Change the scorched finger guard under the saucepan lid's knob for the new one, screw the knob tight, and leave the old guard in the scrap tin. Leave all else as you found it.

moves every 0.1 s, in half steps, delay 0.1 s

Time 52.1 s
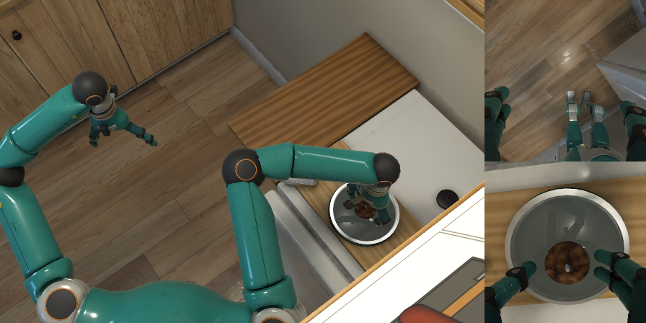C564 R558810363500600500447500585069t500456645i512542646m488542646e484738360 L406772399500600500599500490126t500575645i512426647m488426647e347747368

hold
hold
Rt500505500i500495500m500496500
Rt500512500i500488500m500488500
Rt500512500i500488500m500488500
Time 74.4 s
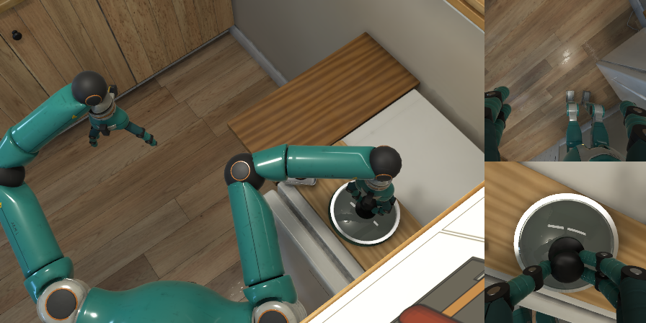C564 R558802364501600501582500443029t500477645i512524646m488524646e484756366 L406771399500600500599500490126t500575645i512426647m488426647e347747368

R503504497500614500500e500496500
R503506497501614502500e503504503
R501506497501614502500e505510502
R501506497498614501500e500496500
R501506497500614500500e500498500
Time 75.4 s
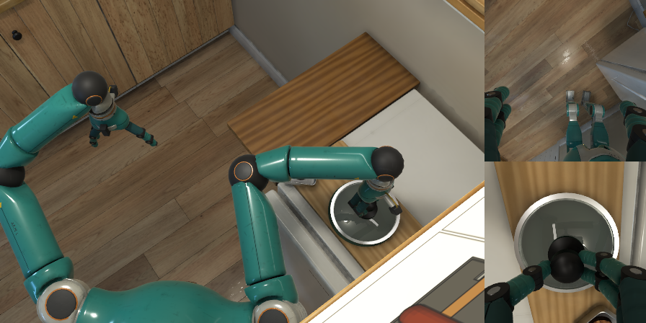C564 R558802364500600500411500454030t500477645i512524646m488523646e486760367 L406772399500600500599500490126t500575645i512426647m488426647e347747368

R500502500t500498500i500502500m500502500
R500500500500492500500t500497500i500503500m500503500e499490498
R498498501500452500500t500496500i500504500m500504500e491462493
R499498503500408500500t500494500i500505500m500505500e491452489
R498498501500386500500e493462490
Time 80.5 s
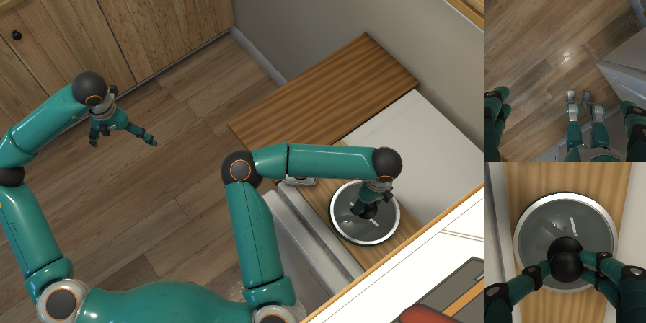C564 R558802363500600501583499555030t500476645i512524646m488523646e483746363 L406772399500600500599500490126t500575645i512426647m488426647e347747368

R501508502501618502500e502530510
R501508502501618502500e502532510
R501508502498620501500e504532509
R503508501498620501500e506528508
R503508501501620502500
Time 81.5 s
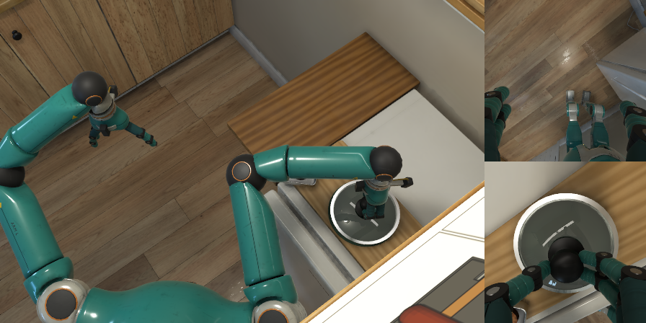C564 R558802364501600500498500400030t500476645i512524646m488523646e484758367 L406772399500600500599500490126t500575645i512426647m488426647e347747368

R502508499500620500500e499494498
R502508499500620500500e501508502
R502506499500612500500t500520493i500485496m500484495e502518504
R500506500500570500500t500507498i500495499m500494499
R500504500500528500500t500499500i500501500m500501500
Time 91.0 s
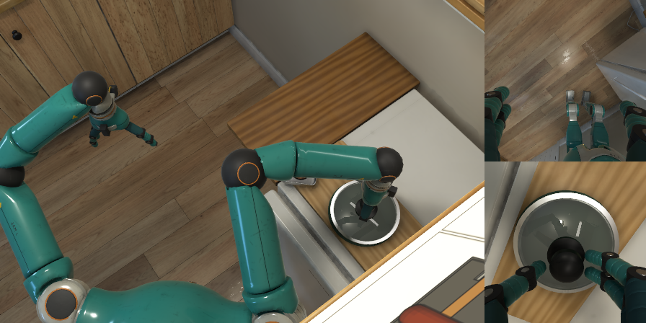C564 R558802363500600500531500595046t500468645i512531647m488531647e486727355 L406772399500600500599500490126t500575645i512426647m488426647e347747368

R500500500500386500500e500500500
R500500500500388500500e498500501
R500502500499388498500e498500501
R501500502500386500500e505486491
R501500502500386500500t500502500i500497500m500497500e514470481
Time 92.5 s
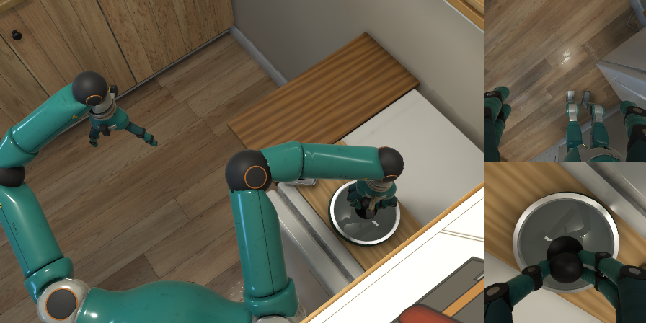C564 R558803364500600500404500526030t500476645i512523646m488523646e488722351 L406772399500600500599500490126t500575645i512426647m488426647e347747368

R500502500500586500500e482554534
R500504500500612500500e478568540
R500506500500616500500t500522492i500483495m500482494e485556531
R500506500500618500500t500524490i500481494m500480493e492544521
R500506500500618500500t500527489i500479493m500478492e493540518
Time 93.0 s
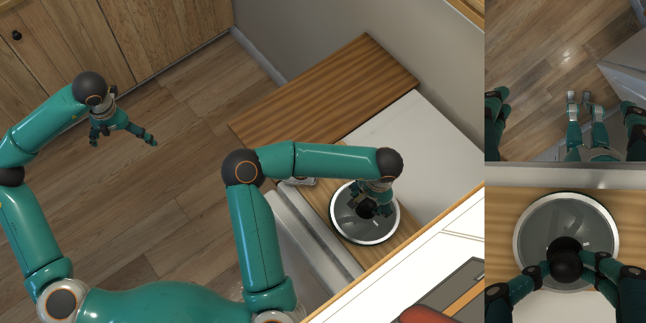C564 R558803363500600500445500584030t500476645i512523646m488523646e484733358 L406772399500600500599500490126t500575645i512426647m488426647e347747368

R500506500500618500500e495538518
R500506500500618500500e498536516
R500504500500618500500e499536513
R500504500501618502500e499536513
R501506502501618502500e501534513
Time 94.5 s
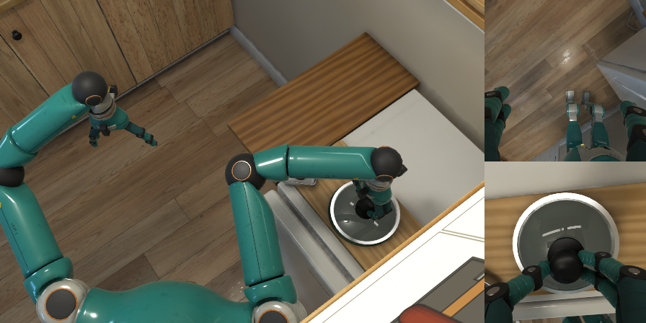C564 R558803364501600500544500410030t500476645i512523646m488523646e484756366 L406771399500600500599500490126t500575645i512426647m488426647e347747368

R502506499501620502500e503510503
R502506499501620502500e503502501
R501506497501618502500e499488498
R502506499500618500500e499492498
R502504499500616500500t500523491i500482494m500481494
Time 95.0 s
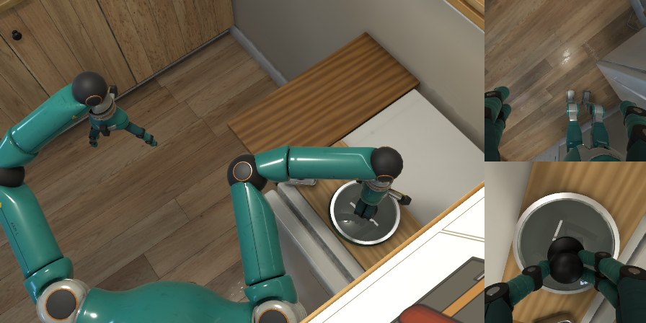C564 R558803364500600500441500419030t500476645i512523646m488523646e485758367 L406772399500600500599500490126t500575645i512426647m488426647e347747368

R502504499500580500500t500510497i500492498m500492498
R502502499500532500500t500499500i500501500m500501500
R500500500t500498500i500502500m500502500
R500498500500498500500t500497500i500503500m500503500
R500498500500460500500t500497500i500503500m500503500
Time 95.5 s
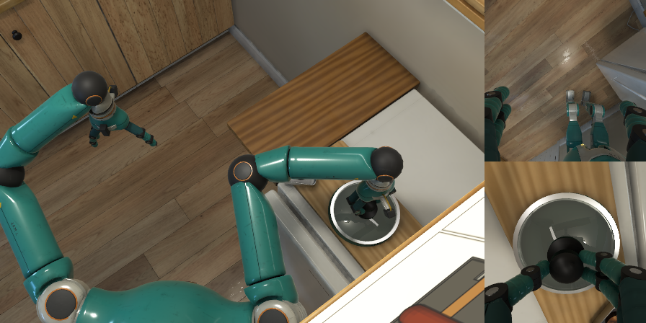C564 R558803364500600500406500465033t500474645i512525646m488525646e485760367 L406772399500600500599500490126t500575645i512426647m488426647e347747368

R500498500500414500500t500494500i500506500m500506500e498478496
R500500500500390500500t500496500m500504500e495472493
R500498500500384500500e495472493
R498500501500382500500e495476493
R498500501500382500500e492474492
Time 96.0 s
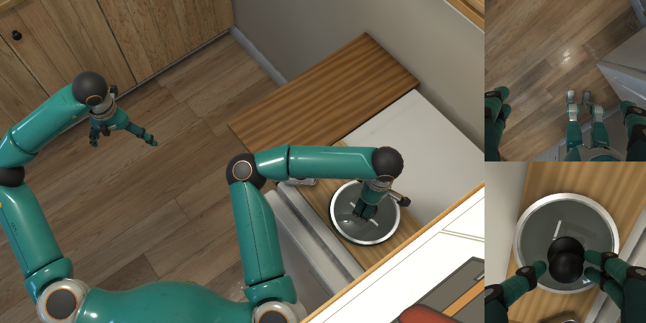C564 R558803364500600500454500411045t500469645i512531646m488531647e484755366 L406772399500600500599500490126t500575645i512426647m488426647e347747368

R497502499500382500500e492476492
R500498500500382500500e496472491
R500498500499382498500e498470490
R498500501500382500500e498470490
R497498499500382500500t500499500e497468488
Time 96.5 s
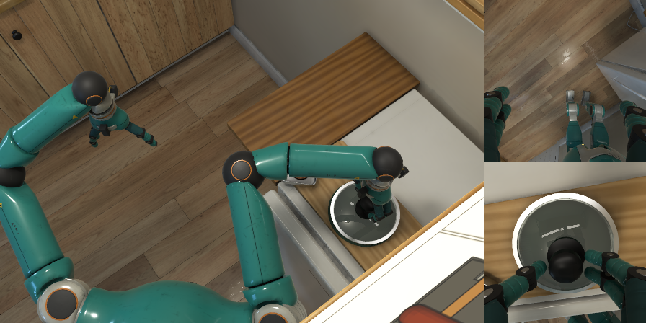C564 R558803364500600500557500418045t500469645i512531646m488531647e483748364 L406772399500600500599500490126t500575645i512426647m488426647e347747368

R499502498500382500500e500470489
R500500500500382500500e501466487
R500500500500382500500e503464486
R499500498500382500500e502466484
R501498497500382500500e504464483
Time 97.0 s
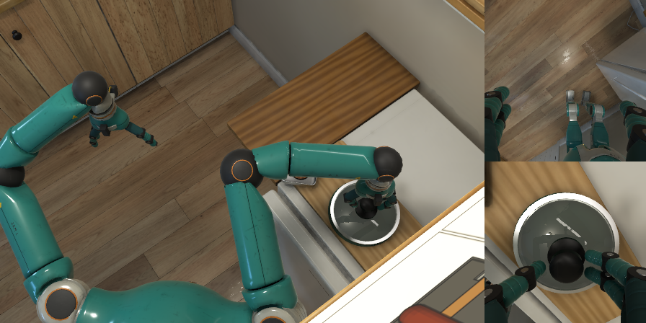C564 R558803363500600500599500513046t500468645i512531646m488531647e483739360 L406772399500600500599500490126t500575645i512426647m488426647e347747368

R502502499500384500500e505464482
R501500502500382500500e507460480
R500500500500382500500e508460479
R502500499500382500500e512458477
R502500499500384500500e507476486
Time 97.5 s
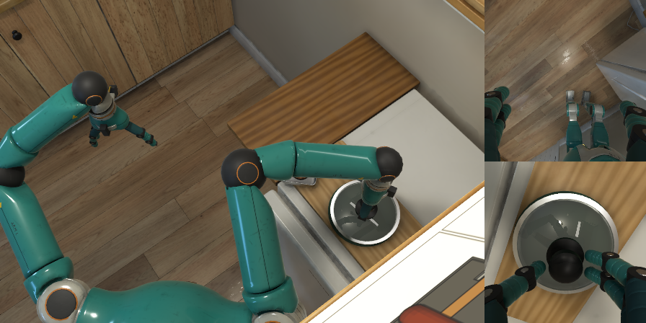C564 R558803363500600500535500594046t500468645i512531646m488531647e485729355 L406772399500600500599500490126t500575645i512426647m488426647e347747368

R502500499500386500500e502492495
R500500500499388498500e498502501
R501498502500388500500e495508504
R501500502500386500500e503494497
R501502502500384500500i500499500m500499500e512472482
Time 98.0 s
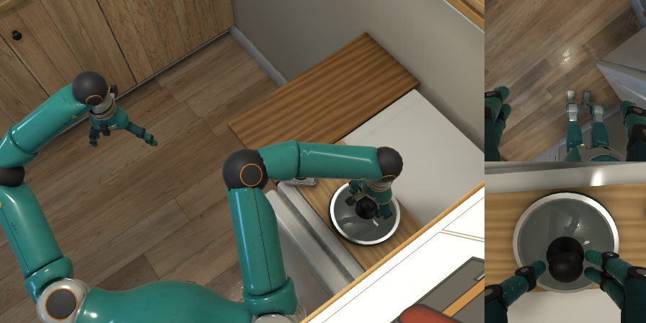C564 R558802364500600500436500577046t500468645i512531646m488531647e486726354 L406772399500600500599500490126t500575645i512426647m488426647e347747368

R500500500500412500500t500508500i500491500m500491500
R499500498500460500500t500511500i500488500m500489500
R500498500t500511500m500494500
Rt500506499i500496499m500495499
Rt500516494i500489496m500487496
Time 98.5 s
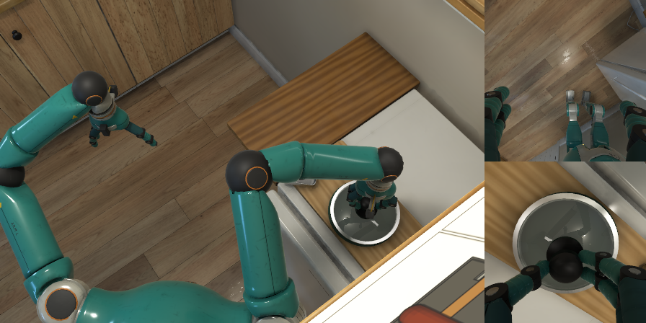C564 R558802364500600500403500526032t500474646i512524647m488524647e488721351 L406772399500600500599500490126t500575645i512426647m488426647e347747368

Rt500518493i500487495m500485495
Rt500516494i500488496
Rt500519493i500486495m500484495
Ri500485496
Rm500484495
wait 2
R500502500500548500500e485540526
R500504500500596500500e478562540
R499504498500616500500e482556534
R499506498500618500500t500522491i500483494m500482494e489544524
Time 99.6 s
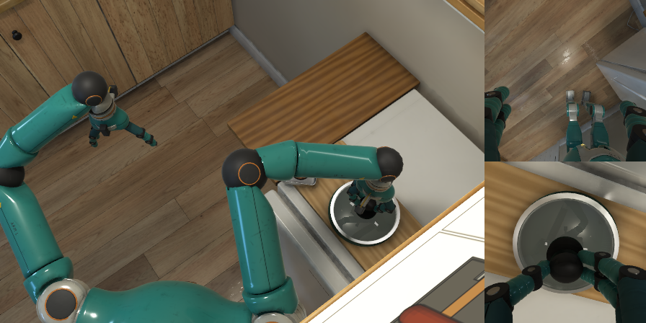C564 R558803364500600500424500565030t500476645i512523646m488523646e486728355 L406772399500600500599500490126t500575645i512426647m488426647e347747368

R499506498500618500500t500524490i500481493m500480493e492542521
R499506498500620500500t500525489m500479493e493542518
R499506498500620500500i500480493e495540518
R500506500501618502500e498538516
R500506500501618502500t500525489m500478492e499536513
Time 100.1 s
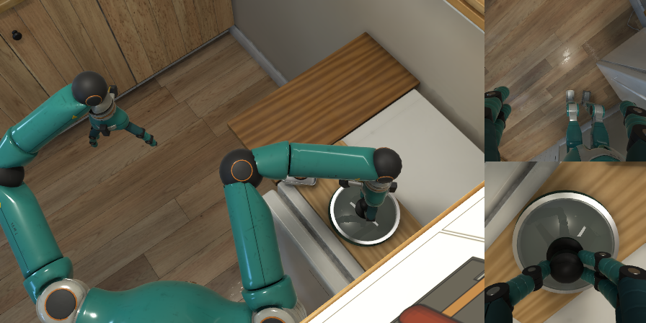C564 R558803363500600501522499597029t500476645i512523646m488523646e483739360 L406772399500600500599500490126t500575645i512426647m488426647e347747368

R500504500498620501500e499536513
R500504500498620501500e499534513
R500506500500620500500e501522508
R500504500500618500500e502518506
R500504500501618502500e503524507
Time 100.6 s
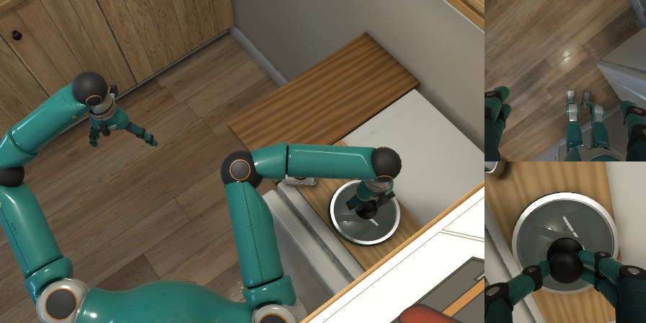C564 R558803363501600501597499525029t500476645i512523646m488523646e483747363 L406772399500600500599500490126t500575645i512426647m488426647e347747368

R502506499501618502500e504528509
R502506499500618500500e504530509
R502506499498618501500e504530509
R502506499501618502500t500526489i500479492m500478492e506528508
R502506499501618502500e506526508
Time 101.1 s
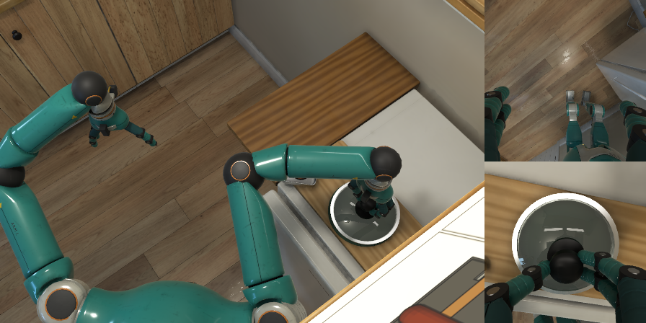C564 R558803364501600500567500426029t500476645i512522646m488523646e483753365 L406772399500600500599500490126t500575645i512426647m488426647e347747368

R500506500500618500500e505526507
R500506500500620500500e504524505
R500506500501618502500e504520505
R502506499501618502500e505508502
R502506499501618502500e500496500
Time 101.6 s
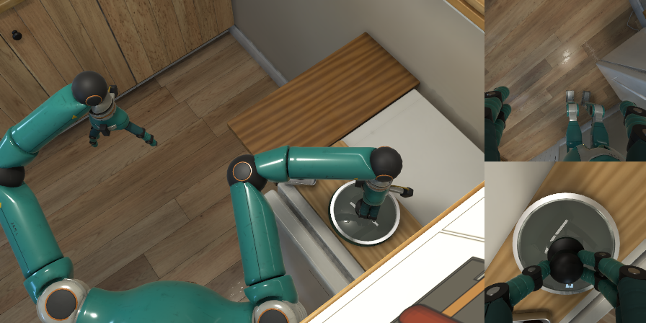C564 R558803364501600500466500406029t500476645i512522646m488523646e485759367 L406772399500600500599500490126t500575645i512426647m488426647e347747368

R500506500500618500500e497488497
R500504500500610500500t500520492i500484495m500483495e500500500
R500504500500572500500t500507498i500495499m500494499
R500502500t500499500i500501500m500501500
R500500500t500498500i500502500m500502500
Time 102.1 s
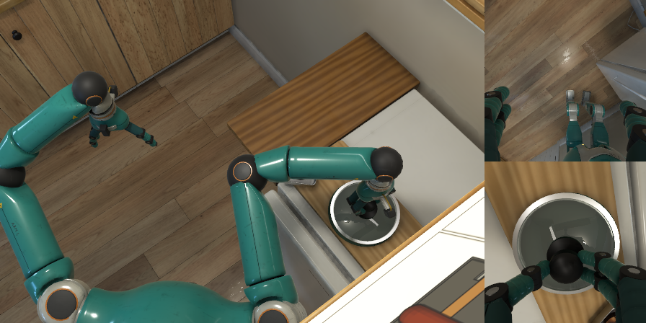C564 R558803364500600500406500465031t500475645i512523646m488523646e485759367 L406772399500600500599500490126t500575645i512426647m488426647e347748368

R500498500500492500500t500497500i500503500m500503500
R500498500500452500500t500497500i500504500m500504500
R501498502500408500500t500494500i500507500m500507500e496478495
R500500500500388500500t500496500i500505500m500505500e495472493
R500500500500384500500e495474493
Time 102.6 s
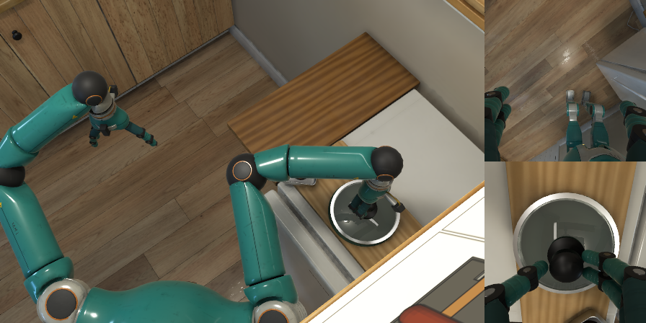C564 R558802364500600500431500428042t500470645i512529646m488529647e484757366 L406771399500600500599500490126t500575645i512426647m488426647e347747368

R498502501500382500500e495476493
R498500501500382500500e494472492
R497498499500384500500e496472491
R499500498500384500500e496474491
R500498500500384500500e498470490
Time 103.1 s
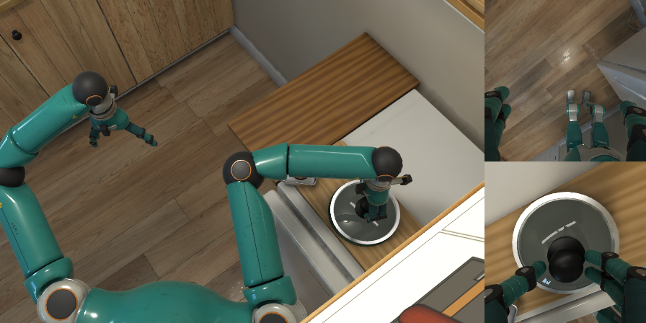C564 R558803364500600500531500405045t500468645i512531646m488531647e483750364 L406772399500600500599500490126t500575645i512426647m488426647e347747368

R500500500500384500500e498470490
R499500498500384500500e498470490
R499502498500384500500e499468487
R499500498500382500500e500466485
R499502498500382500500e501468487
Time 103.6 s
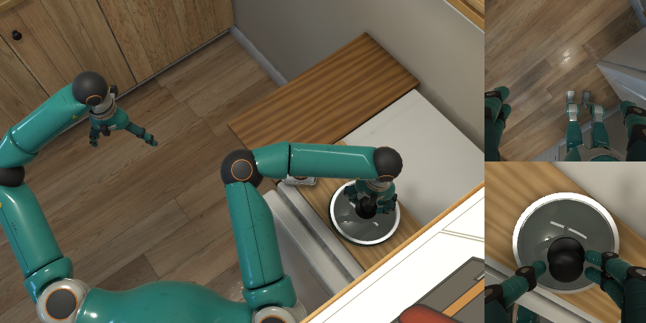C564 R558803363500600500598500482045t500468645i512531646m488531647e483741361 L406772399500600500599500490126t500575645i512426647m488426647e347747368

R500500500500384500500e503464486
R502500499500384500500e505462482
R502500499500384500500e507462482
R502500499500384500500e508462479
R502498499500386500500
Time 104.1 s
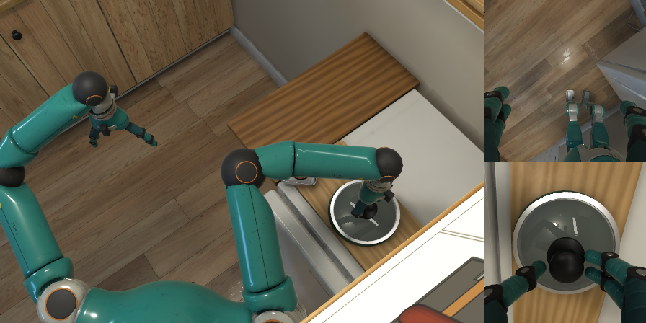C564 R558803363500600500563500578045t500468645i512531646m488531647e484732357 L406772399500600500599500490126t500575645i512426647m488426647e347747368

R499500498500388500500e503484492
R500498500502388499500e500492496
R502502499499388498500e501498497
R502502499499388498500e499506503
R501498502500386500500e503494497
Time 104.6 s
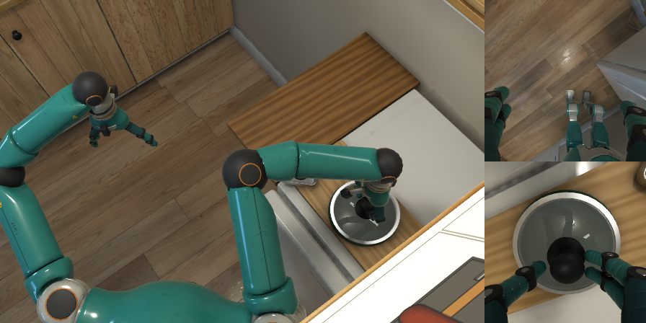C564 R558803363500600500464500593045t500468645i512531646m488531647e486727354 L406772399500600500599500490126t500575645i512426647m488426647e347747368

R500500500498384501500e510476487
R500500500500386500500t500501500i500498500m500498500e515464478
R501500502500422500500t500510500i500489500m500489500e509476485
R500502500500468500500t500511500m500488500e500500500
Rt500501500i500499500m500499500
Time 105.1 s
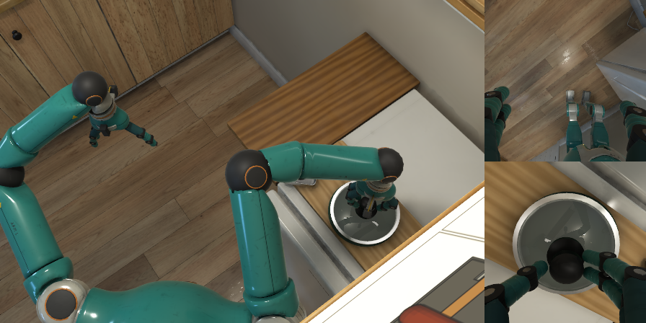C564 R558803363500600500405500533036t500473645i512526647m488526647e488722351 L406772399500600500599500490126t500575645i512426647m488426647e347747368

Rt500507498i500494498m500494498
R500500500t500518493i500486495m500486495
Rt500527489i500479493m500479493
Ri500481493m500480493
Rt500526489i500479493m500479493
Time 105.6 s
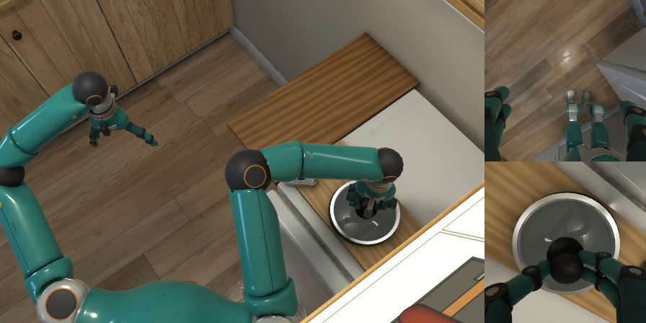C564 R558803363500600500405500532030t500476645i512523646m488524646e487723352 L406772399500600500599500490126t500575645i512426647m488426647e347747368

hold
Ri500480493
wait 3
R500496500
hold
hold
R500500500500548500500e485538522
R498502501500596500500e479564537
R498504501500616500500e482560534
R498502501500618500500e490544522
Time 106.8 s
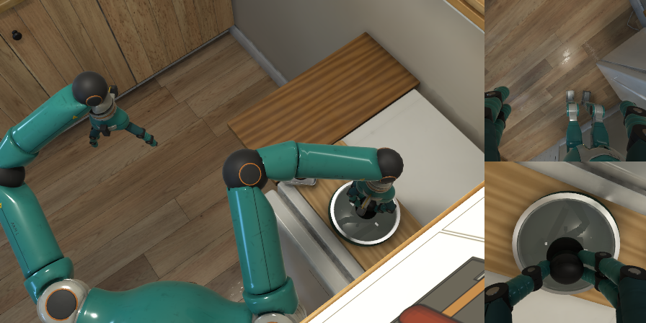C564 R558803363500600500421500562030t500476644i512523646m488523646e485730356 L406772399500600500599500490126t500575645i512426647m488426647e347747368

R499502498500620500500e493540518
R500502500500620500500e495538518
R500502500500618500500e496536517
R500502500500618500500e497536514
R500502500500618500500e499536513
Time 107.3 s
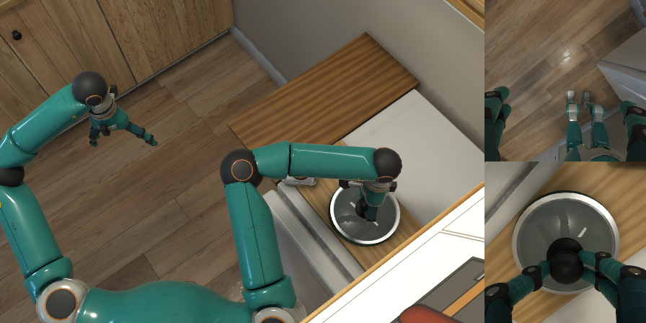C564 R558803363500600500519500598030t500476644i512523646m488523646e483740361 L406772399500600500599500490126t500575645i512426647m488426647e347747368

R500502500501620502500e501534513
R500504500501620502500e502526510
R500502500500618500500e502518506
R500504500500618500500e502518506
R499504498500618500500e501524506
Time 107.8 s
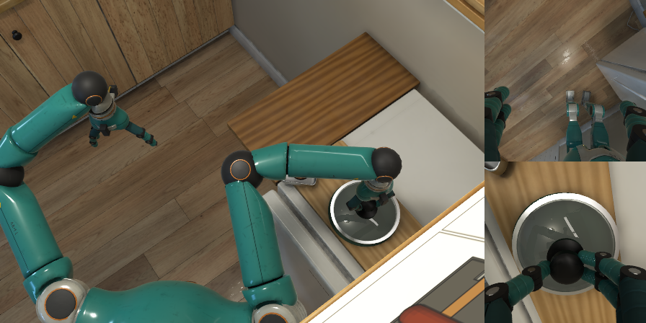C564 R558803364500600501596500529030t500476644i512523646m488523646e483748364 L406772399500600500599500490126t500575645i512426647m488426647e347747368

R499504498501620502500e501528508
R499506498499620503500e504530509
R500508500499618503500e506528508
R500510500500618500500e503530507
R499510498500620500500e505530507
